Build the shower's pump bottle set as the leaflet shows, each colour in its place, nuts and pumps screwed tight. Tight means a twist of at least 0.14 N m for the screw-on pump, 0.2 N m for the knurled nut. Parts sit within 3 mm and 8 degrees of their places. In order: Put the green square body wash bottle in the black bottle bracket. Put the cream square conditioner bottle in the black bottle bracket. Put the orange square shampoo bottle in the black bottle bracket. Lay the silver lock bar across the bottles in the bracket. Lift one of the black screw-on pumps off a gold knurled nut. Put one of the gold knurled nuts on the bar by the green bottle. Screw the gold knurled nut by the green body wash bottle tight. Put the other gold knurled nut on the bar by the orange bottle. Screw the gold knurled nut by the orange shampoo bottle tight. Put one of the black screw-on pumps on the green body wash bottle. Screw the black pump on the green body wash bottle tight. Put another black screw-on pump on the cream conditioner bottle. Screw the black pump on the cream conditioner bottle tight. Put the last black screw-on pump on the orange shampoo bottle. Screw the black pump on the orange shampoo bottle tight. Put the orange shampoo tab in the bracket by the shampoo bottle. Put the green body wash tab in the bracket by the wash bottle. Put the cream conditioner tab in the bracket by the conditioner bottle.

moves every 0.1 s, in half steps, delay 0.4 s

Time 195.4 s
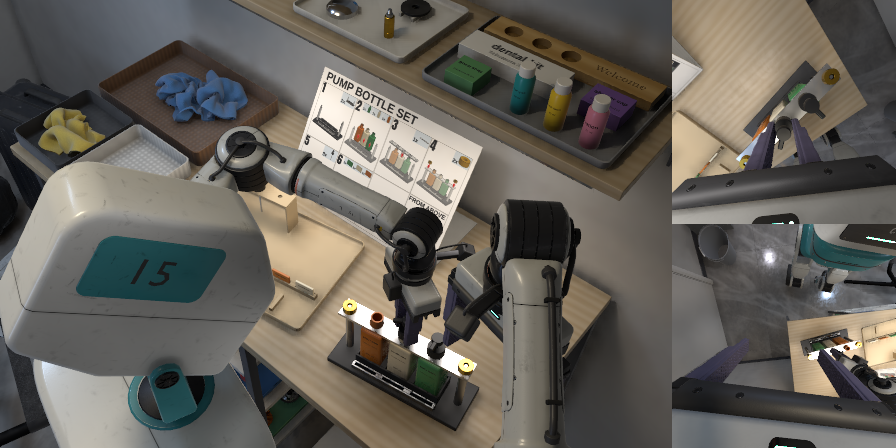C547 R544691367500600500445500583128e535658300 L527768434499600501512501401031e461694468

L502502500500606500500
L502502498500606500500
L502502498500606500500
L502502498500606500500e504504498
L502502498500606500500
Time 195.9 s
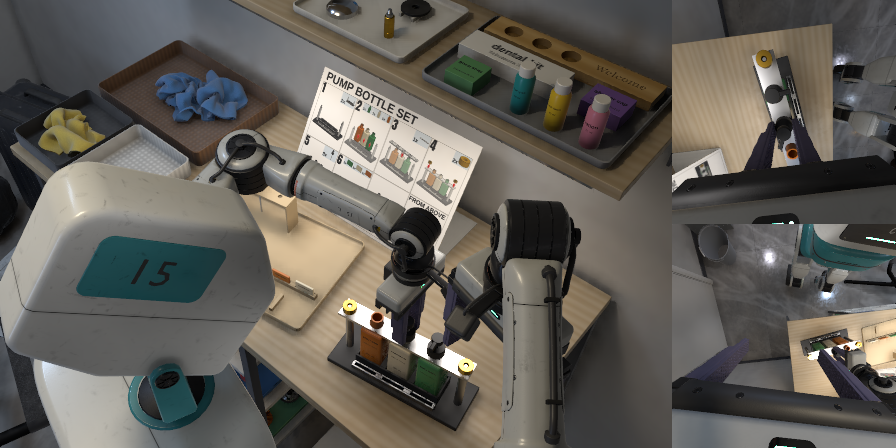C547 R544691367500600500445500583128e534659301 L527768434501600501428501430031e460697469

L502502498500606500500
L500502500500606500500
L500502498500606500500
L500502498500606500500
L500502498500606500500
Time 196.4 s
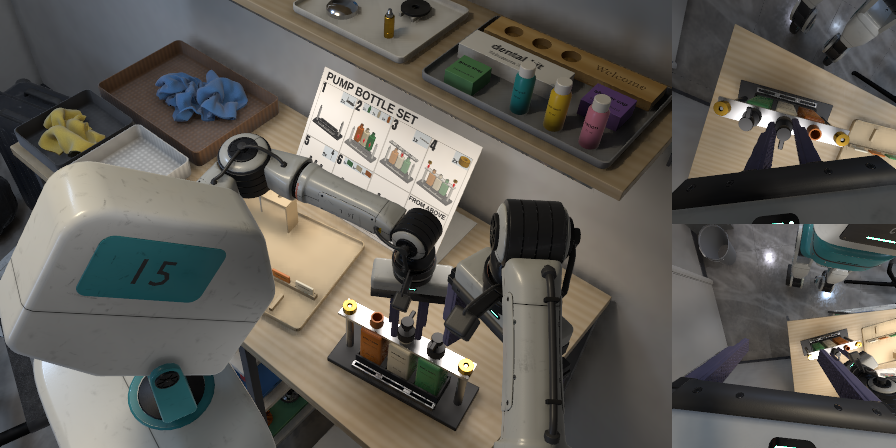C547 R544691367500600500445501583128e535658300 L527768434501600500403501525031e461699469

L500502500500606500500e500500500
L500502500500606500500
L498502500500598500519
L498502500500560500500
L500502502500520500500
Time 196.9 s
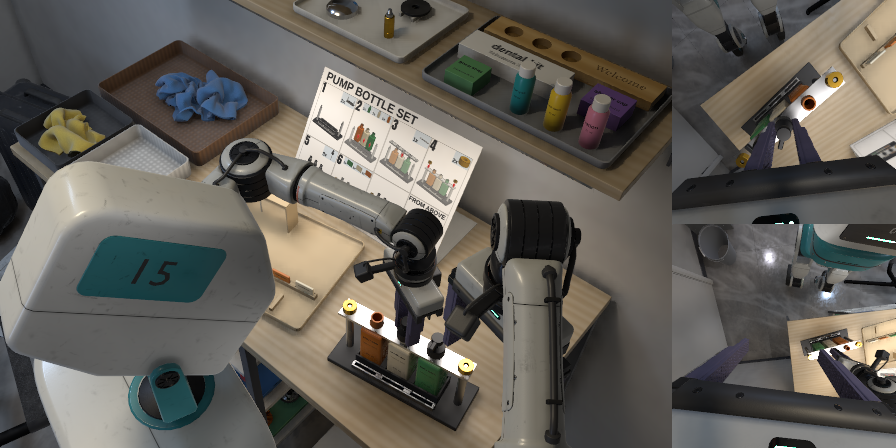C547 R544691367500600500445500583128e535659300 L527769435501600499481501598031e461701469

hold
hold
hold
hold
hold
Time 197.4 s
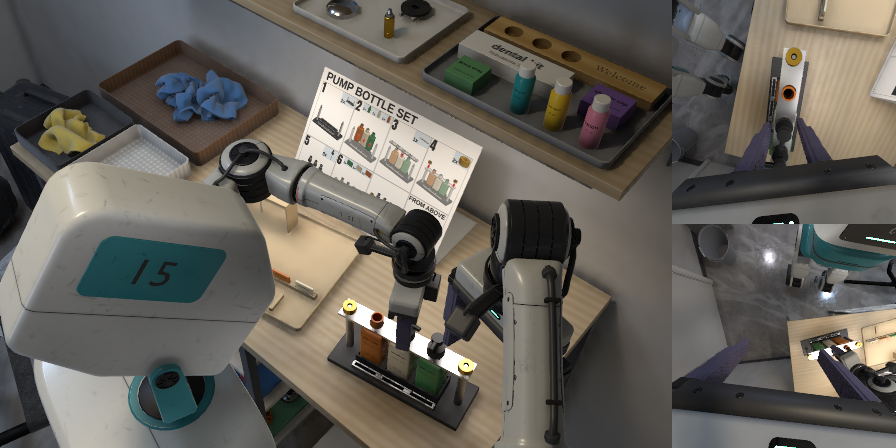C547 R544691367500600500445500583128e534659301 L527769435500600499528501596050e461702469

L500486500500450500512
L498476500500402500500
L498476500500388500500
L500482500500386500500
L502490500500386500500e498484498
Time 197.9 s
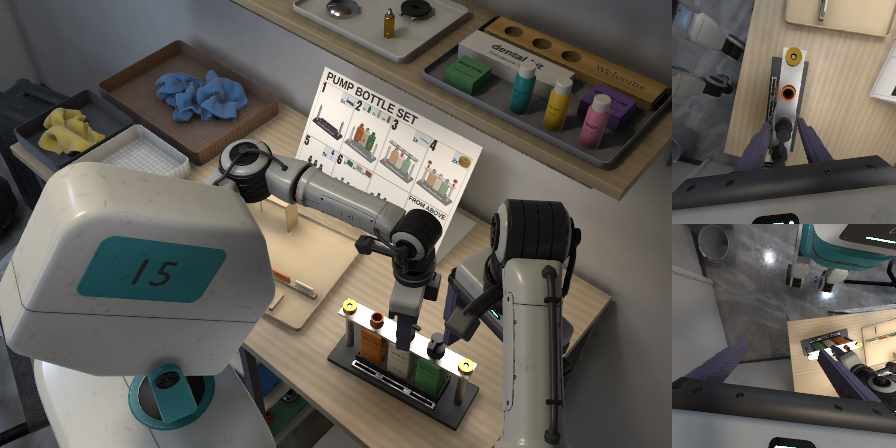C547 R544691367500600500445500583128e534659301 L527768435500600499512501599050e461701469

L500498500500386500500e498484498
L500500500498386500500
L500502500498386500500
L498502500500386500500
L498502498500386500500
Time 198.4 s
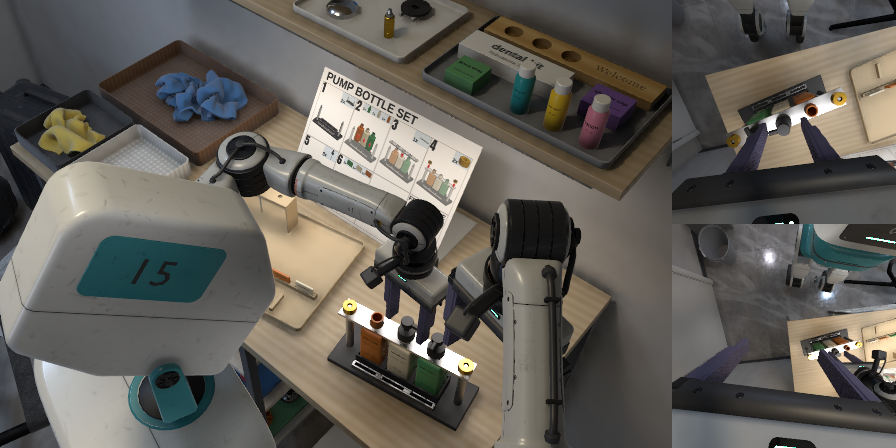C547 R544691367500600500445501583128e534658301 L526764434501600500417501556062e461697469

L500500498500386500500e500484496
L500498500500386500500
L500500500500386500500
L500500502500386500500
L500500502500386500500
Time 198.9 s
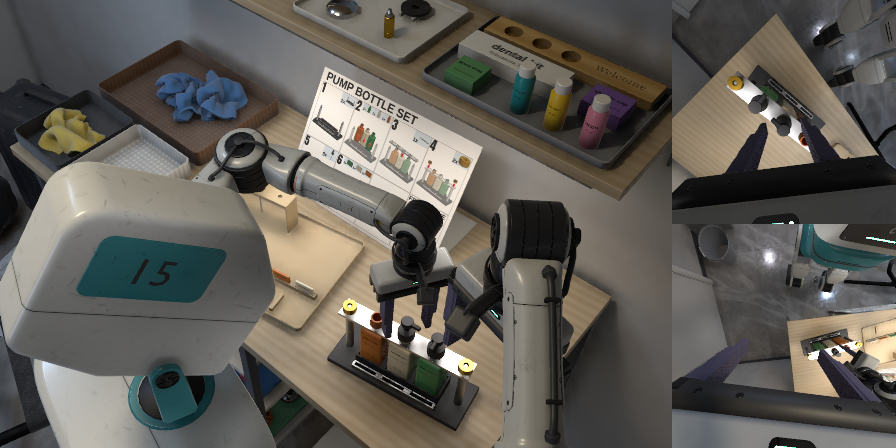C547 R544691367500600500445500583128e535658300 L527764434501600501413501451062e460694468

L500500500500386500500e498484496
L500500500500386500500
L500500500500386500500
L498500500500386500500
L500498500500386500500
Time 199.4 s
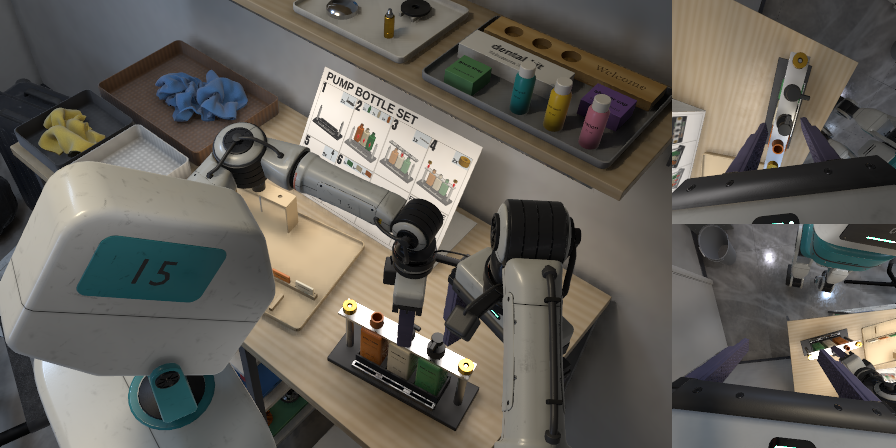C547 R544691367500600500445500583128e535658300 L527764434499600501504501400062e460691468

L500500498500386500500e502478490
L500502498500386500500
L500506498500386500500
L502514500500384500484
L502520500500384502500
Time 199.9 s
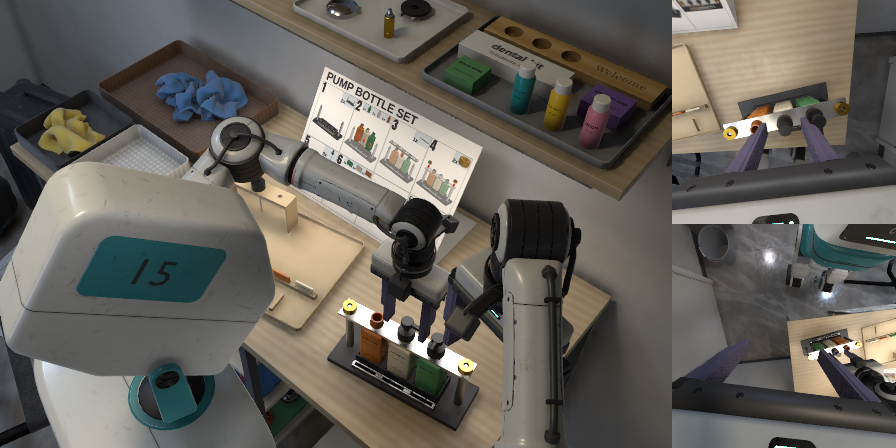C547 R544691367500600500445501583128e534658301 L528764434499600500591501459062e459687466

L502524500500394502464
L502516500500436500500
L500506500500478500500
hold
hold
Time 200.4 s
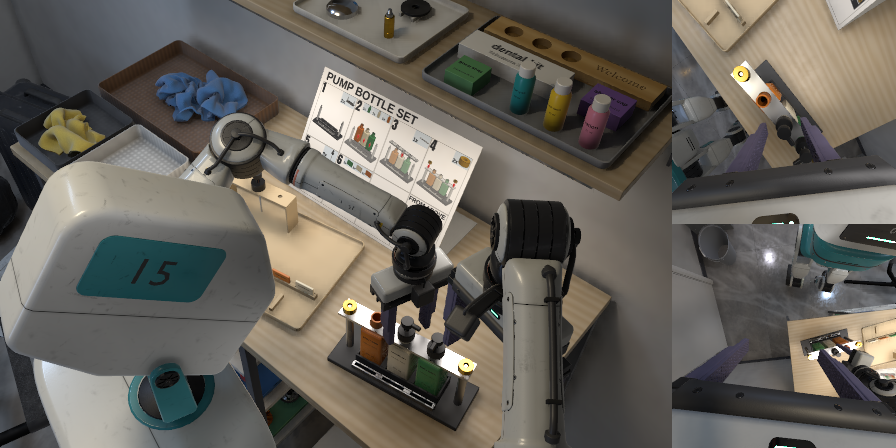C547 R544691367500600500445500583128e535658300 L528768435499600499579502562062e461684464

L500500500500502500500
L500500500500508500493
L498500500500546500504
L498500500500588500500
L498500500500604500500
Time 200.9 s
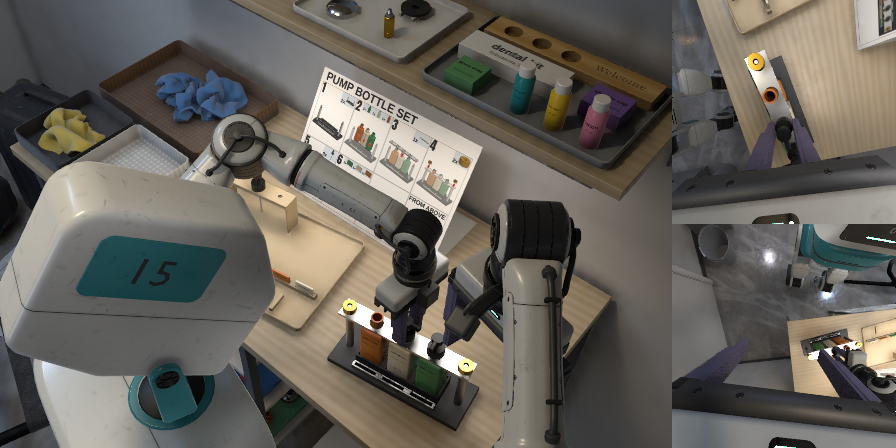C547 R544691367500600500445500583128e535658300 L528769435499600499572501569031e461684464

L498498502500606500500e498510506
L498500502500606500500
L500500502500606500500
L500500500500608500500
L500500500500608500500
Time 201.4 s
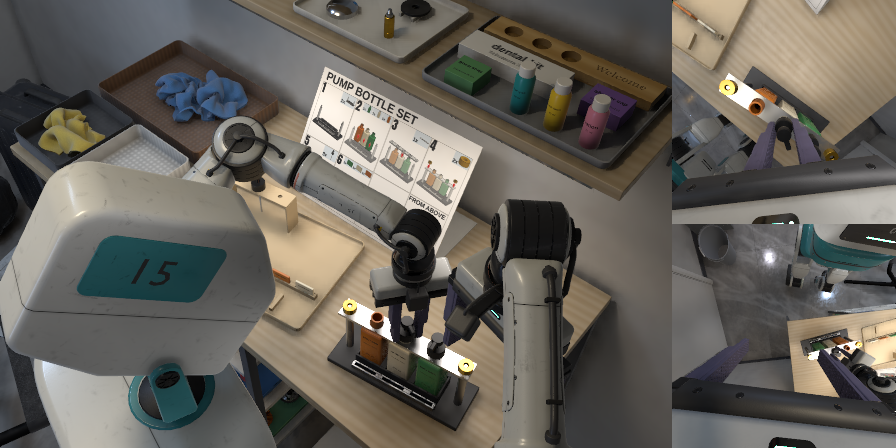C547 R544691367500600500445500583128e535658300 L528769434499600499599501510031e460687466

L500500500500606500500
L500498500500606500500
L500498500500606500500
L500500500500606500500e500506502
L500500498500608500500
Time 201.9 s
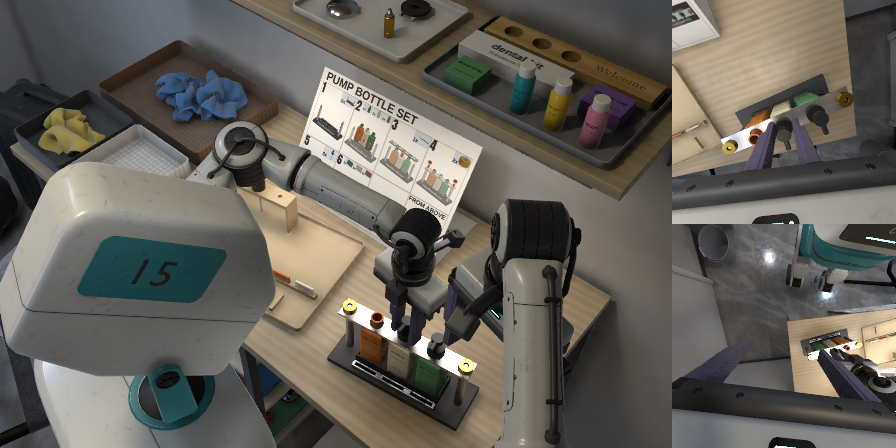C547 R544691367500600500445500583128e534659301 L528769434499600500551501414031e460692468

L500500498500608500500
L500500498500606500500
L500500498498606500500
L498502498498608500500
L498502500498608500500
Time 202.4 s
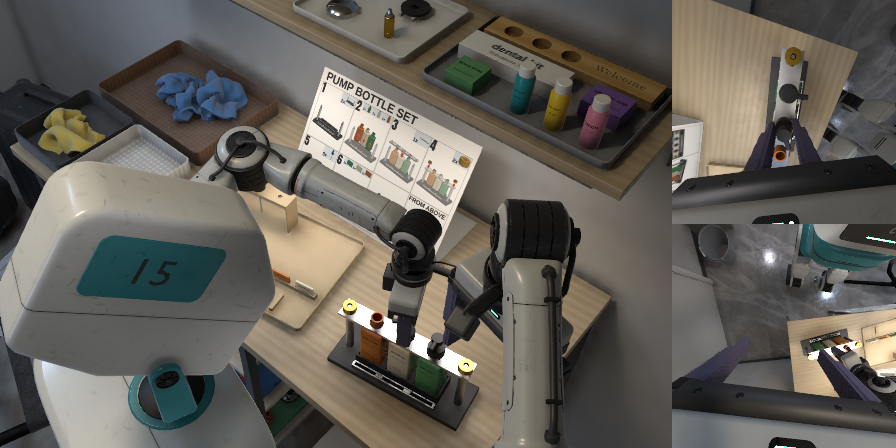C547 R544691367500600500445500583128e535658300 L527769433500600501462501408031e461694468

L500502500500606500500e498504502
L500500500500606500500
L500500498500608502500
L498500500500608502500
L498500500498606500500
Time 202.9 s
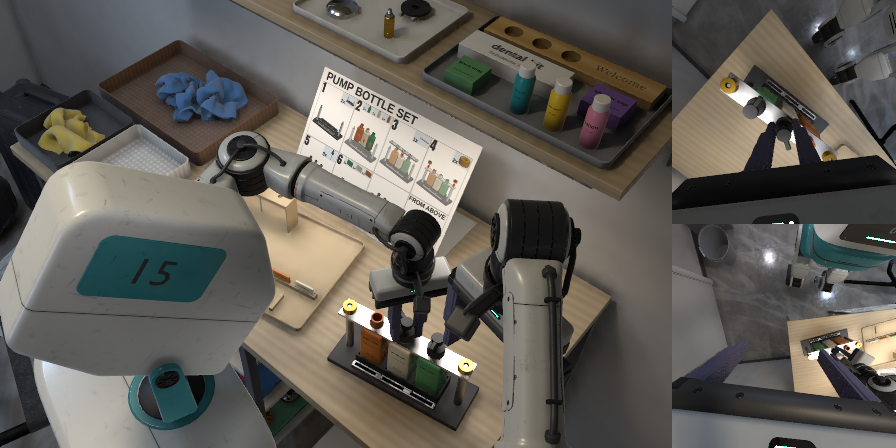C547 R544691367500600500445500583128e535659300 L526769434502600501400502496031e460698469

L498500500498606500500
L498500498500606502500
L500500498500606502500e502500498
L500500500500608500500
L498502500500600500519
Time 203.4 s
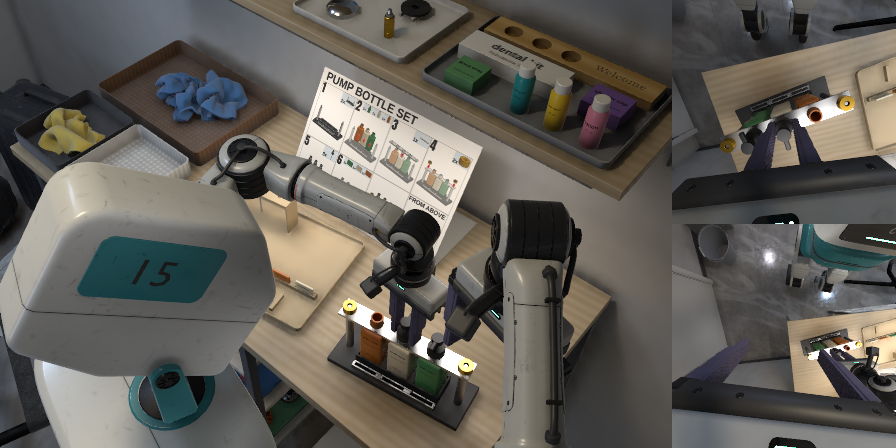C547 R544691367500600500445500583128e534659301 L526769434502600499437502578031e460700470

L500502500500560500500
L500500500500520500500
hold
hold
hold
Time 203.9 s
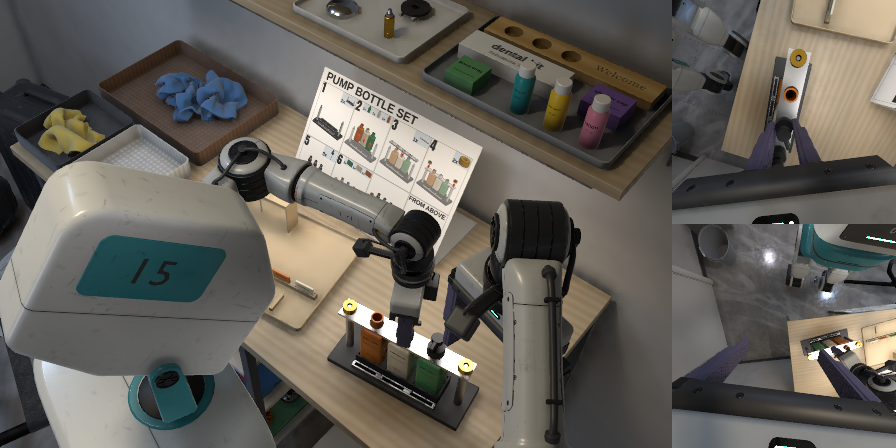C547 R544691367500600500445500583128e535658300 L527770435500600499529501596031e461702470

hold
hold
L500488500500454500512
L500474500500410500500
L500474500500396500500
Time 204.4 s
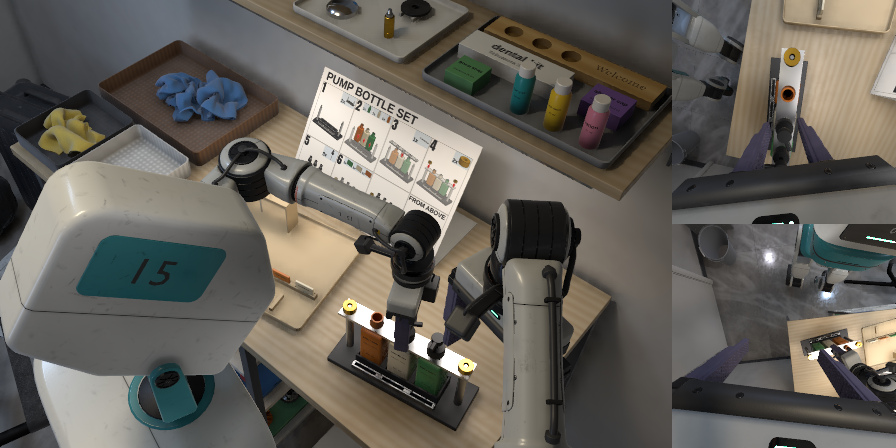C547 R544691367500600500445500583128e535658300 L527770435500600498531501595050e461702470

L500484498500394500500e500480496
L500494500500394500500e500482496
L500498500500396500500
L500500502500396500500
L500500502498394500500
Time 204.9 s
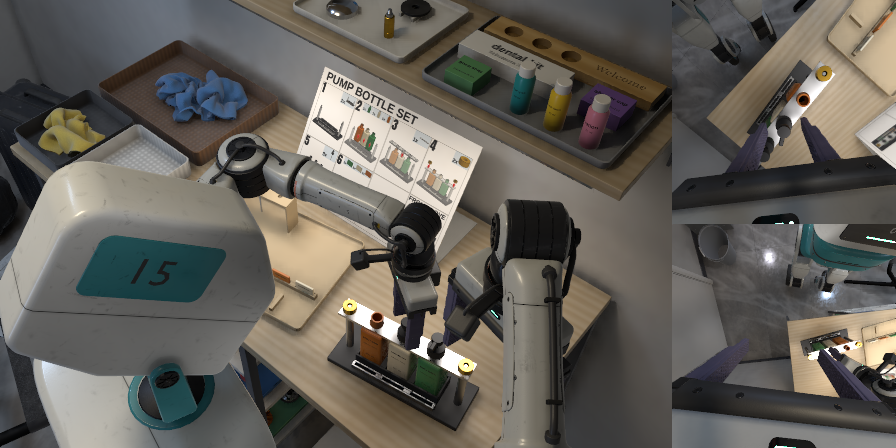C547 R544691367500600500445500583128e535658300 L526765434501600499457501590062e460698469

L500500500498394500500
L500500502500394500500
L502500502500394500500e500484496
L502500500500394500500
L500506500500396500500
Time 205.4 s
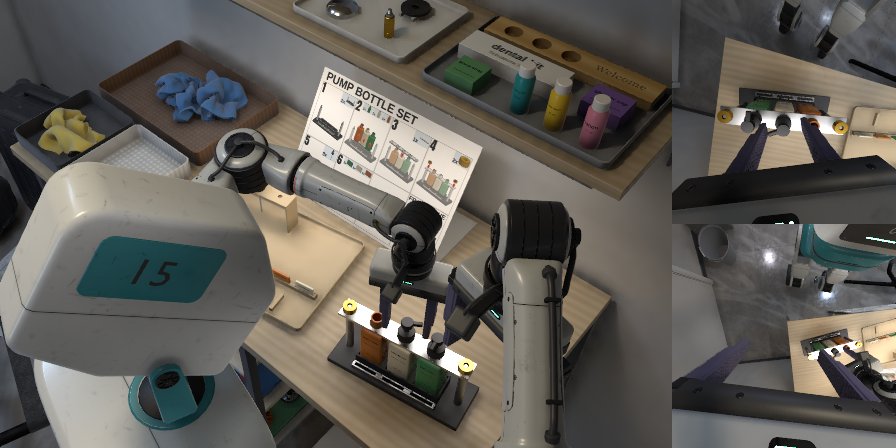C547 R544691367500600500445500583128e534658301 L526765434501600500401501511062e460696469

L498514500500396500484
L498522500500394500500
L498524500500402500464
L500516500500440500500
L500506500500480500500
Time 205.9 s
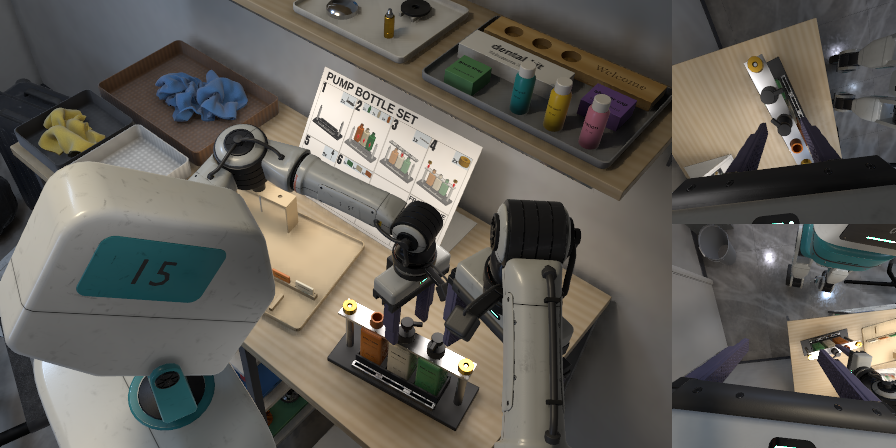C547 R544691367500600500445500583128e535658300 L527766434500600501439501421062e460693468

hold
L500500500500508500500
L500500500500546500493e498496500
L500500500500584500504
L500500500500600500500
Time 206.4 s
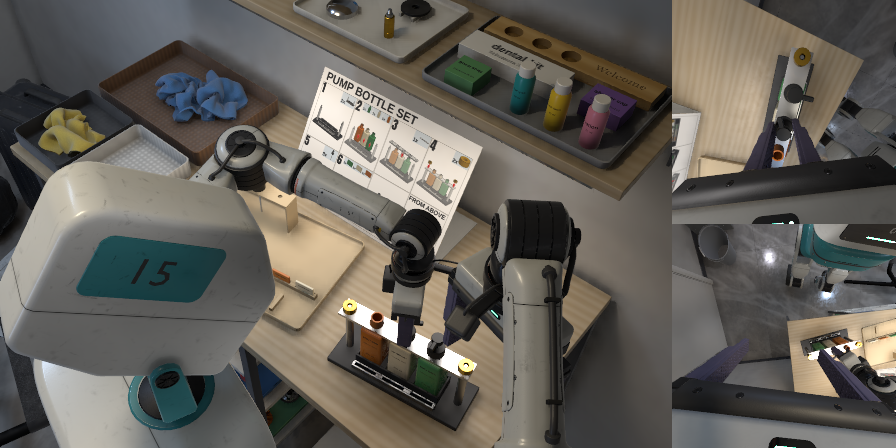C547 R544691367500600500445500583128e535658300 L527770434499600501482501402031e460693468

L500500500498604500500
L500500500498604500500
L500500498500604502500
L500500498500604502500
L498502500500604502500
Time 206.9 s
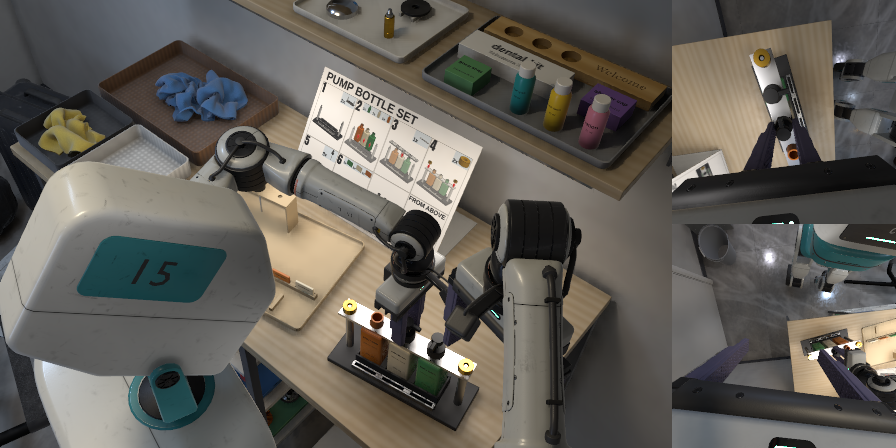C547 R544691367500600500445500583128e535658300 L527770434501600502427502432031e460694468

L498502500498604502500e498504502
L498500500500604502500
L498500500500604502500
L498500500500598502500
L498500502500560500500
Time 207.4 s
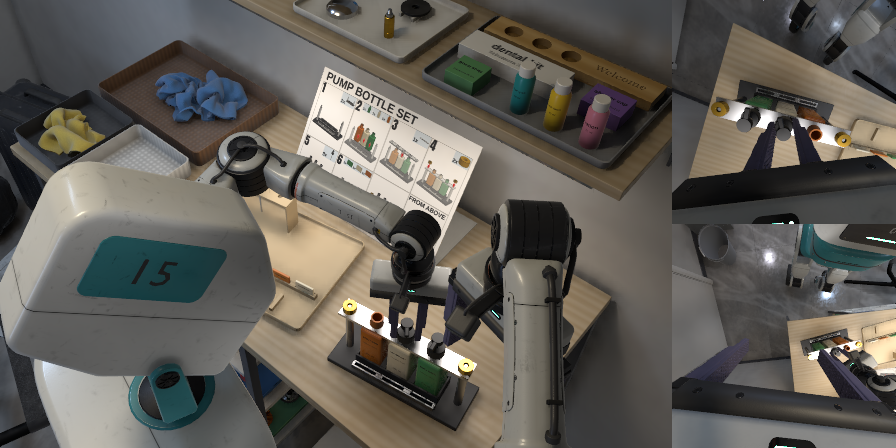C547 R544691367500600500445500583128e535658300 L526770434502600500406502535031e460698469

L498500502502522500500
hold
hold
L500500502500502500515
hold
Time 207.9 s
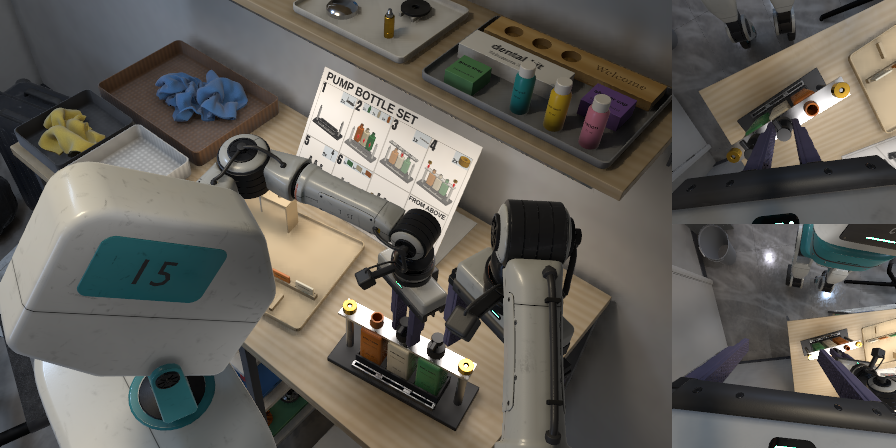C547 R544691367500600500445500583128e535658300 L526770435501600499447502584031e460700470

hold
hold
L500500500
hold
hold
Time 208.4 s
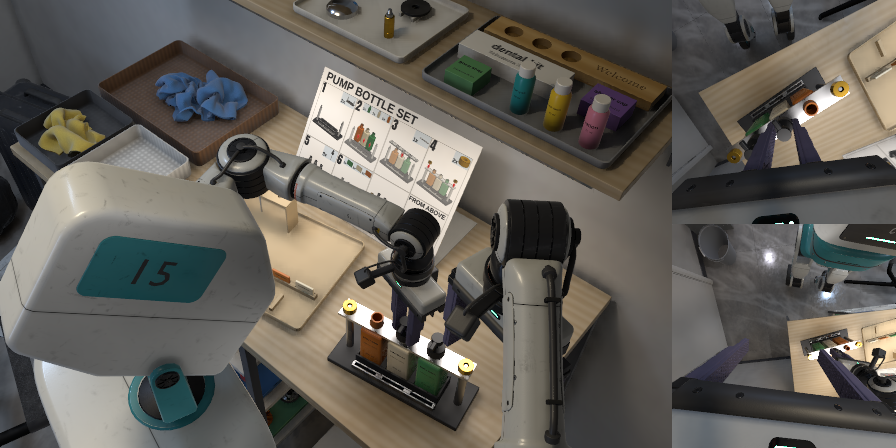C547 R544691367500600500445500583128e534658301 L526770435501600499447502585041e460700470

hold
L500456500
L494414506500496500500
L468416537500478500500
L441444571500458502500
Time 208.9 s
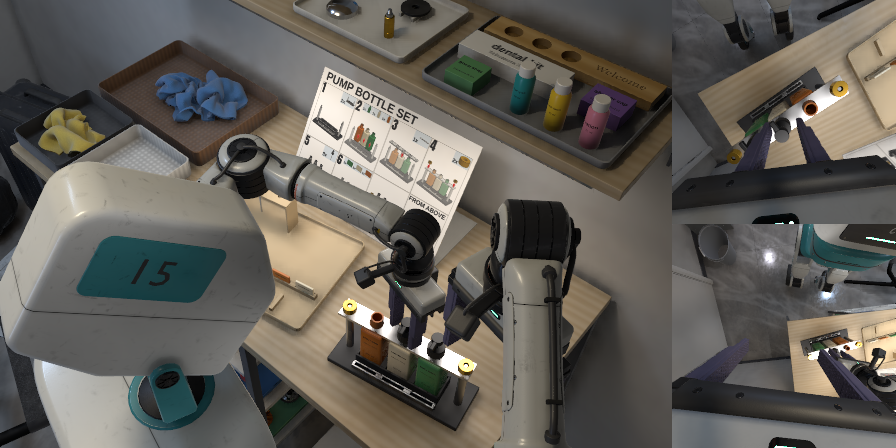C547 R544691367500600500445500583128e534658301 L526770435501600499448501585046e460700470

L425478593500448502500e412486548
L419504598500444502500e404498547
L419512598500442502500
L421512596500442502500
L419512598500442500500
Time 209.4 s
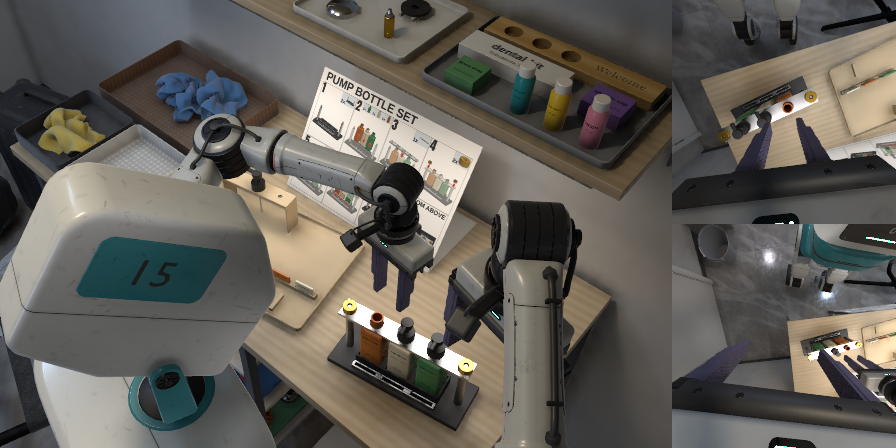C547 R544691368500600500445500583128e535659300 L515753449502600499427502568046e446692477

L415514600502442500506
L413516600502442502500
L413518596500442502500e416516504
L417518598500442502500e422514498
L421514600500442502500e434516495
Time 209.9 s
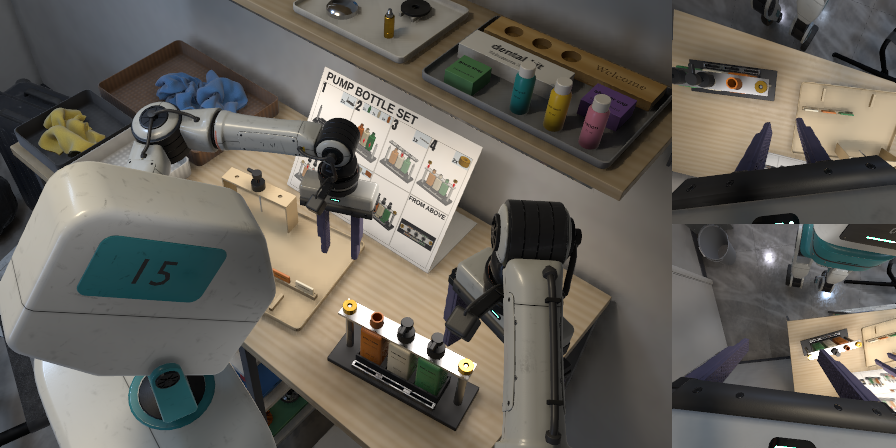C547 R544691367500600500445500583128e535658300 L492757476502600500402502518046e418697486

L421514598502442502500e444516493
L421514596502442502500
L419516596502442500500
L419518594502444500500
L432518585502448500500
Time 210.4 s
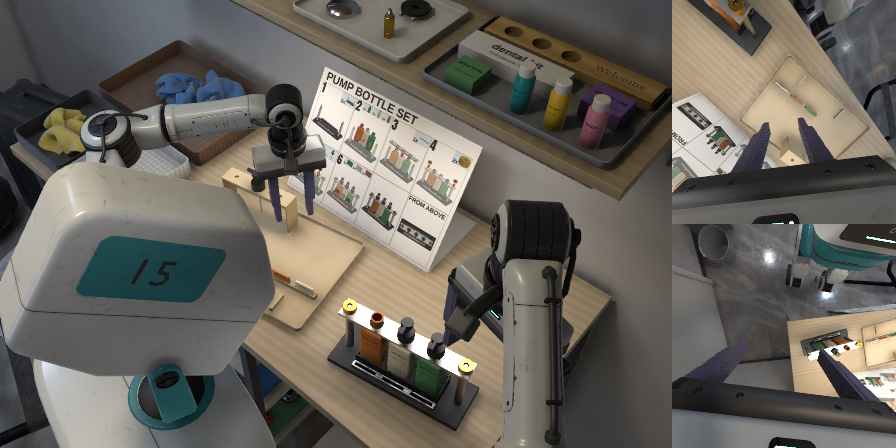C547 R544691367500600500445500583128e535659300 L470761504501600501408501461052e398701486

L450514572502454500500
L471506553502468502500
L490502540502482502500
L506500542
L516502545
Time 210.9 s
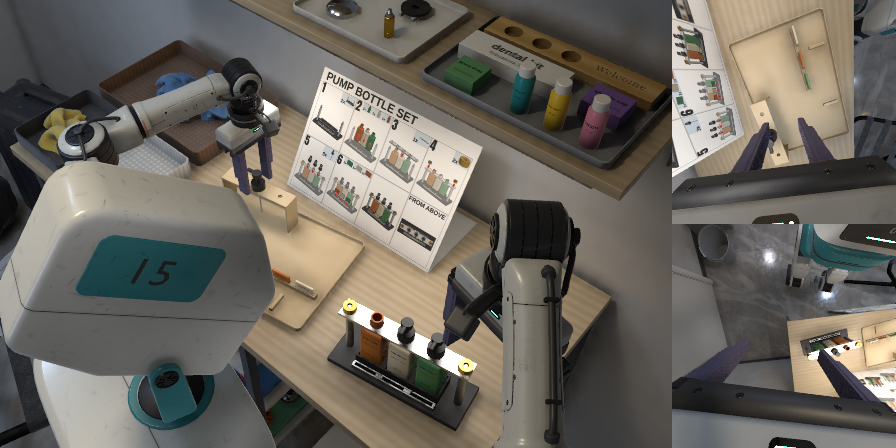C547 R544691367500600500445500583128e535658300 L451766528501600501439501420052e390705485

L513506529
L506508508
hold
L500502498
hold
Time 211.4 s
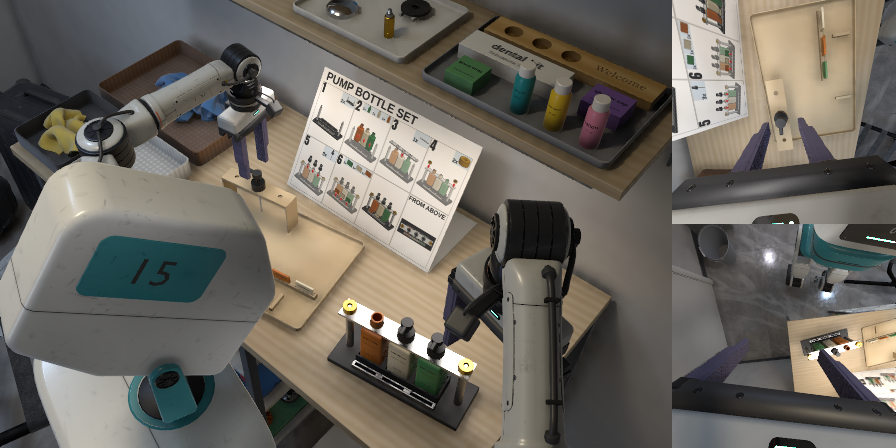C547 R544691368500600500445500583128e535658300 L452767539500600501446500416052e399704487

hold
hold
hold
hold
L502532504500502498500
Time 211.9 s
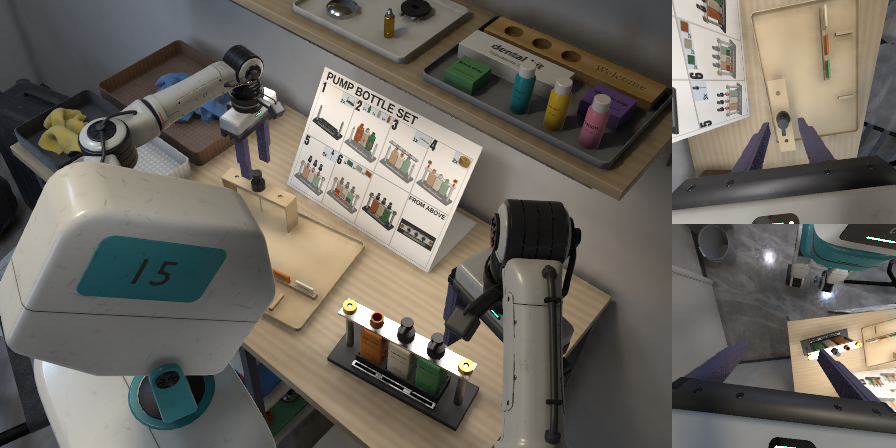C547 R544691367500600500445500583128e535658300 L452767539500600502446501416052e399704487

L504562506500506498500e504512502
L504564504e506510502
L504548500
L502528498
L500512500
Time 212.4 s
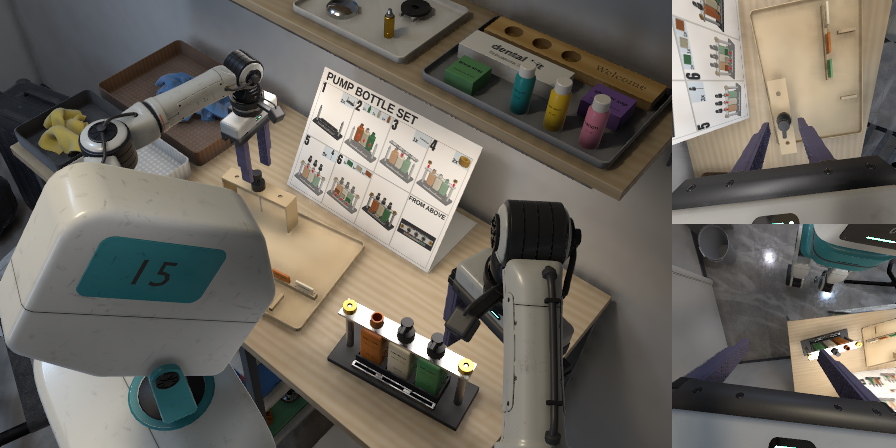C547 R544691367500600500445500583128e535658300 L452774539500600501444501417052e399706487

hold
hold
L500500500500500500474
hold
hold
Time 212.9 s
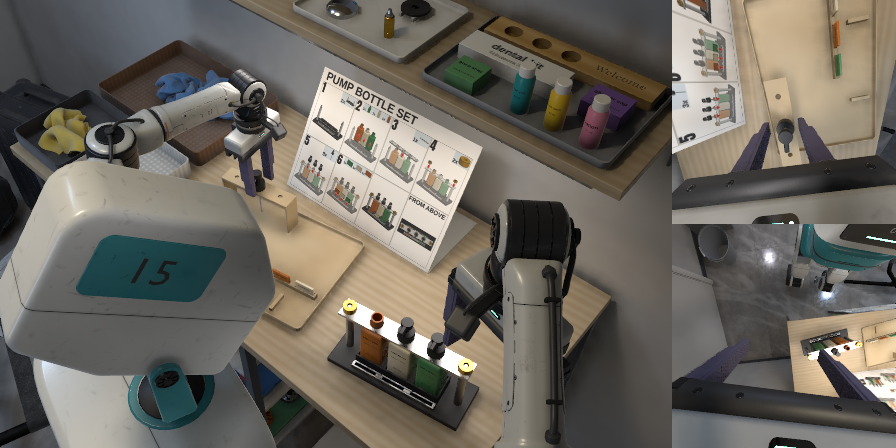C547 R544691367500600500445500583128e535658300 L452782539501600502444502417052e400707487

hold
hold
hold
hold
L500500500500500500493
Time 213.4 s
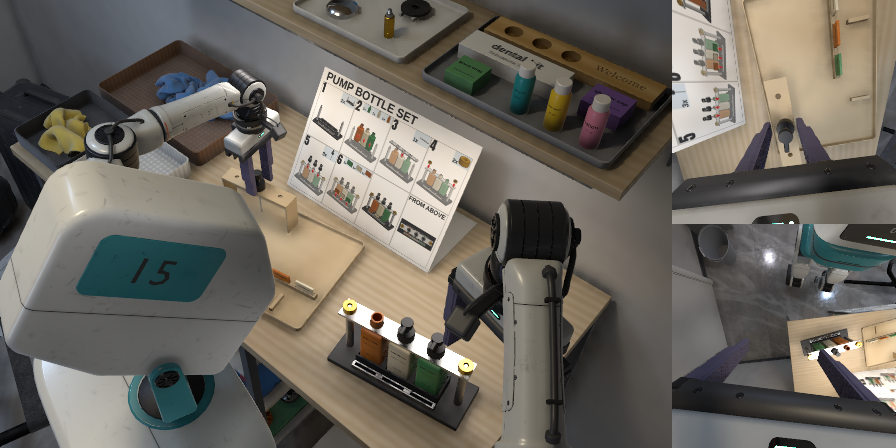C547 R544691367500600500445500583128e535658300 L452782539501600502444502417035e400707487

L500500500500500500504
hold
hold
hold
hold
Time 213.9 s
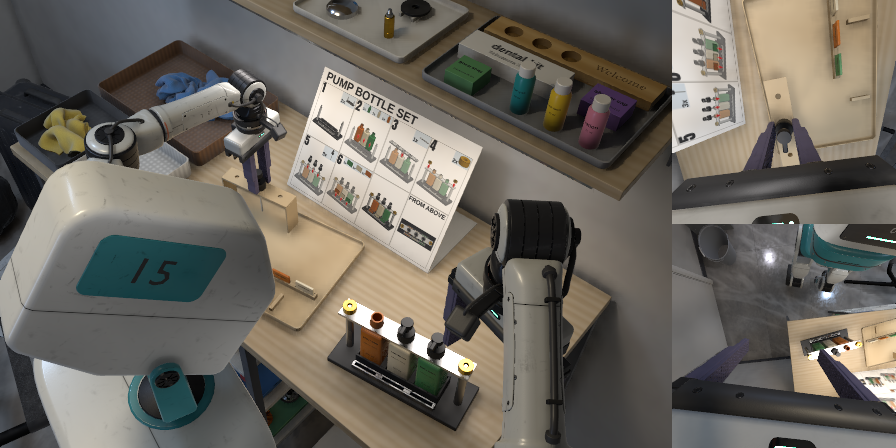C547 R544691367500600500445500583128e535658300 L452782539501600502444502417031e400707487

hold
hold
L496468498504500494500
L492434496510500490500
L490420492511500488500
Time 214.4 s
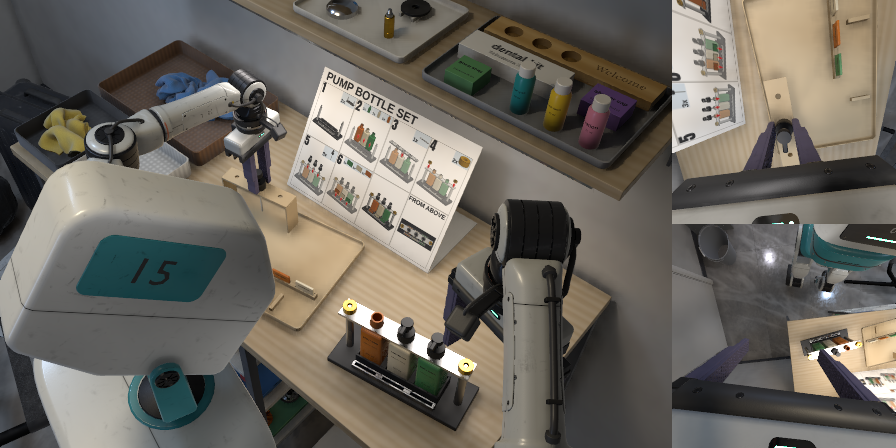C547 R544691367500600500445500583128e535658300 L452782539501600502444502417031e400707487

L491424488508500490500
L490436490506500494500
L497450488504496498500
L526468459498482498500
L557480429494466498500
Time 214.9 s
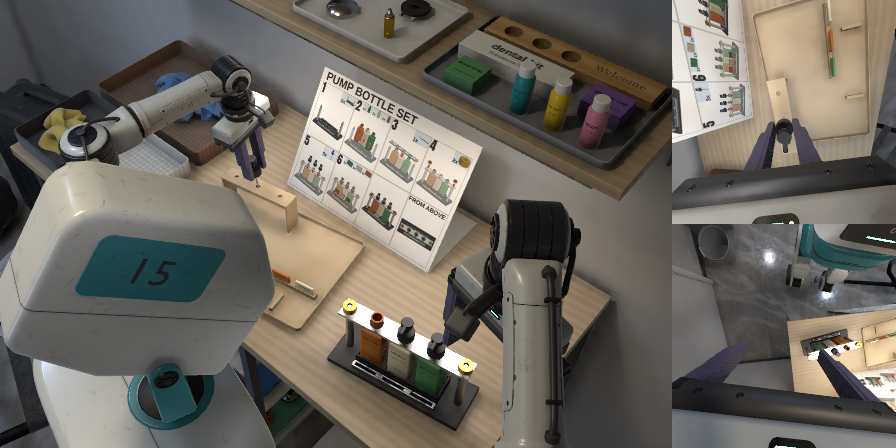C547 R544691367500600500445500583128e535658300 L450766538509599510444513418031e388706484

L568480413492456500500
L567476405492452500500e530482507
L567476403492450498500e534480508
L565478403492450498500e540480508
L565478405492450498500e550478508
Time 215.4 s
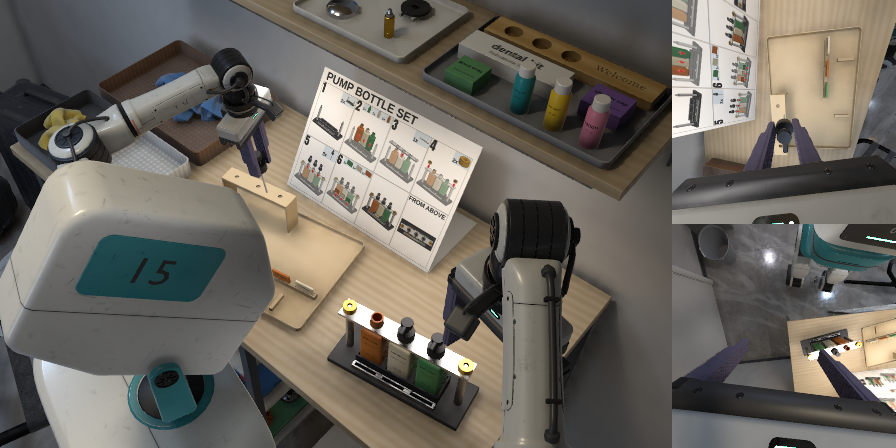C547 R544691367500600500445501583128e535658300 L460756524508599511465513407031e389704484

L567476405492450500500e556474507
L567476403492450500500e562468503
L567476403494450500500
L567478403494450500500
L569480401494450500500
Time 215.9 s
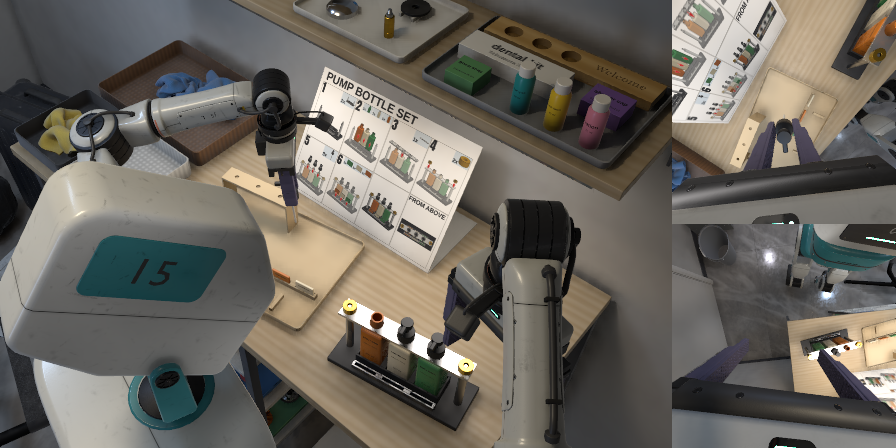C547 R544691367500600500445501583128e535658300 L478750497505600508512507401031e401698486

L569478403494450500500
L571478405494450500500
L569478405494450500500e584462470
L567478407496450500500
L560478417496456500500
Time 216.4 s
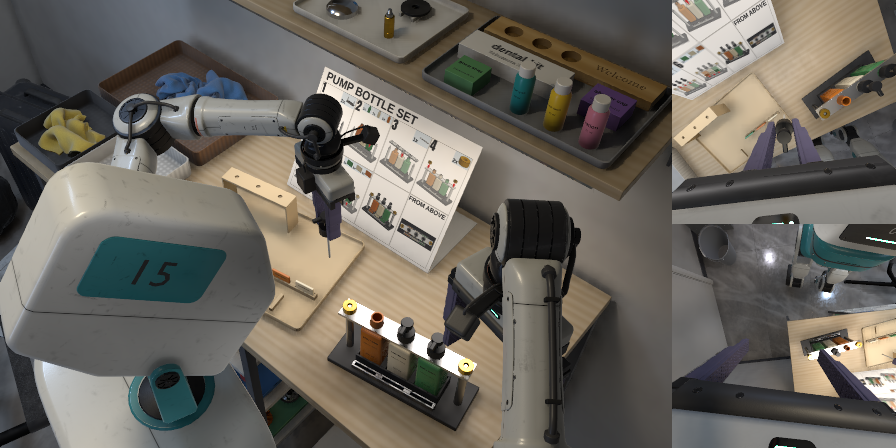C547 R544691367500600500445501583128e534659301 L497743469501600504557503418031e423689484

L550484428496464500500
L530496455498476500500
L515508479500488500500
L506520494
L502526500
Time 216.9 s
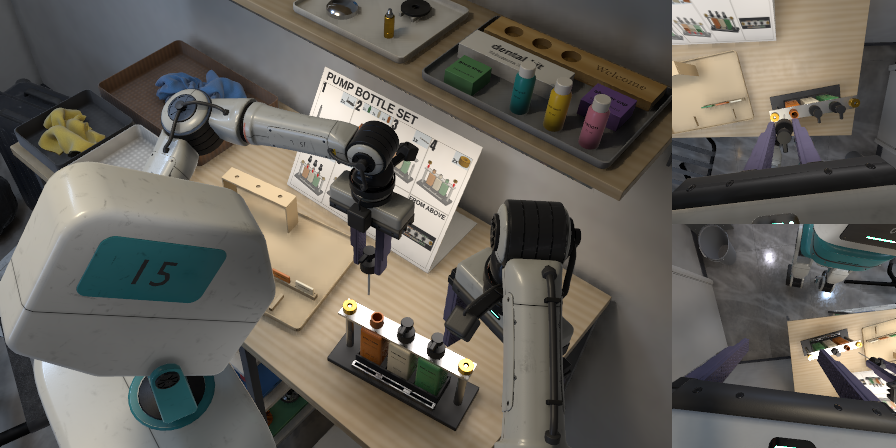C547 R544691367500600500445501583128e535658300 L514738445499600500586501449031e444680474

L500518502
L498508500
hold
hold
hold
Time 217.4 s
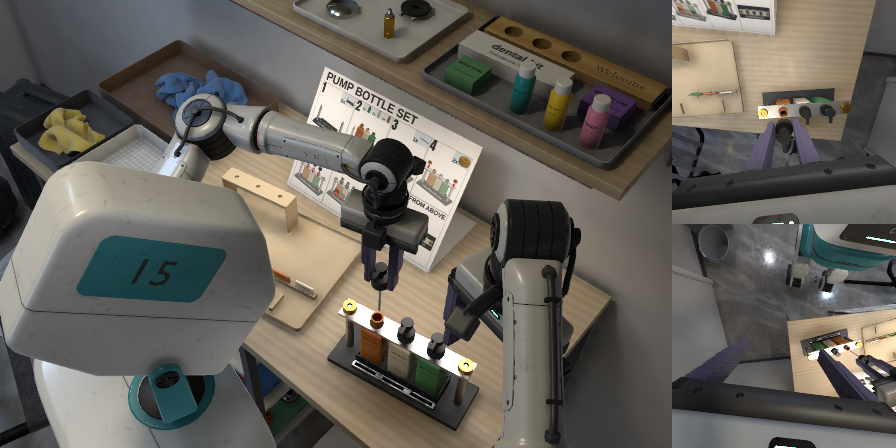C547 R544691368500600500445501583128e535658300 L516742443499600500589501454031e447682473

hold
hold
L500526498500494500500
L500554498502490500500
L500574500
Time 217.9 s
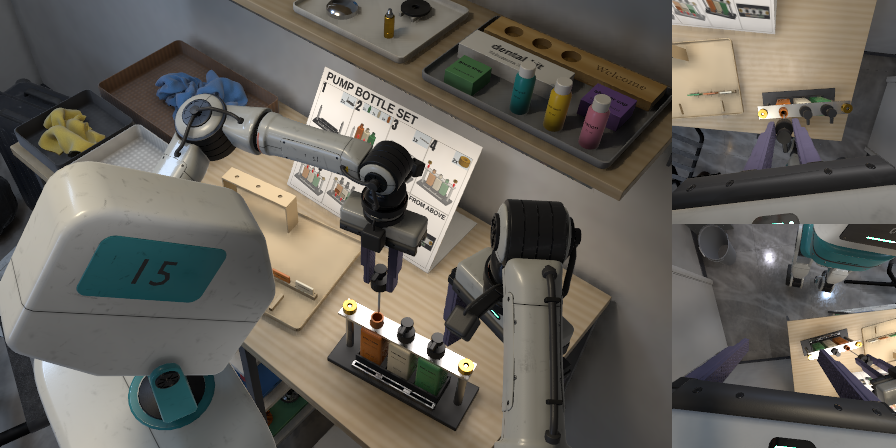C547 R544691367500600500445500583128e535658300 L516742443499600500589501454031e447682473

L500582498500498500500
L498570496
L498550498
L500528500
L500512500
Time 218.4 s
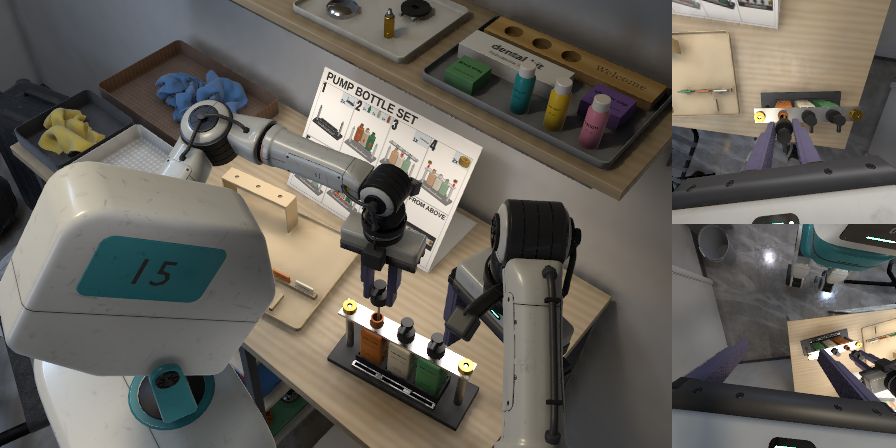C547 R544691367500600500445500583128e535658300 L516757442499600501591502458031e448688475

L500504500
hold
hold
hold
hold
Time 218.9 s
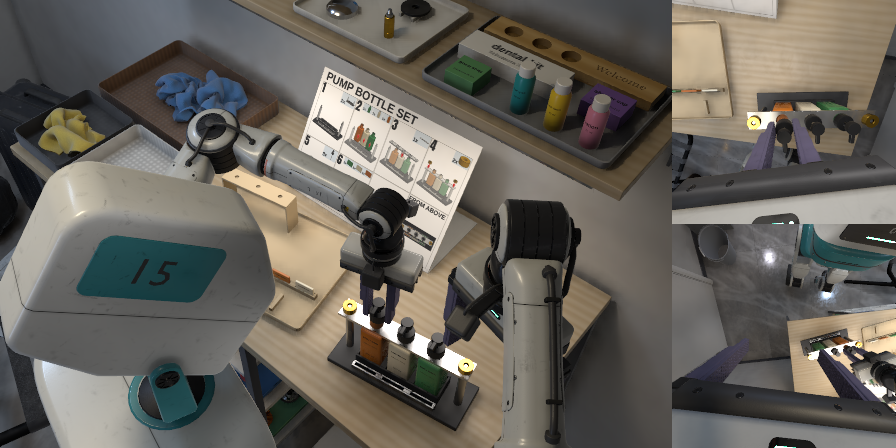C547 R544691367500600500445500583128e535658300 L516765442499600501591501458031e448691476

L498504504500498498500
L498508506500496498500
L498510504
L498510500e498496500
L500514500
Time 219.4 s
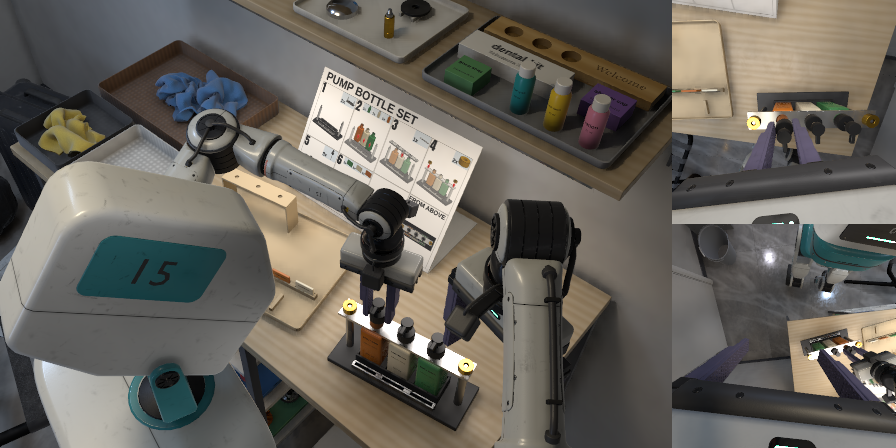C547 R544691367500600500445500583128e535658300 L516765442499600501591501459031e448691476

L500516500
L498512500
hold
hold
hold
